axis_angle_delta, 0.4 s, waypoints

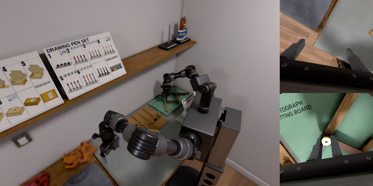R 479 -503 65, 0 0 -100, -36 -93 0, 23. L 447 448 360, 0 0 -100, 0 -100 0, 110. Base. Camera 7 826 1201, 42 -69 -59, -87 -49 -4

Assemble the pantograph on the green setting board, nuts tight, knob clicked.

right position: 0.0 0.0 0.0; rotation: 0.00 0.01 -1.00 2.4; gripper: 1.3
left position: 0.0 0.0 0.0; rotation: -0.26 -0.97 0.00 0.1
base: 0.0 0.0 0.0
